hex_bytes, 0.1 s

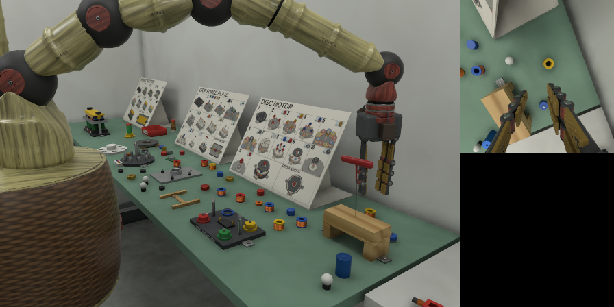R 347 332 851, 0 100 0, 99 0 17, 39. Base. Camera 449, 0 28 96, 100 1 0

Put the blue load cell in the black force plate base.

72984986B7FE80C8D8B49800800800
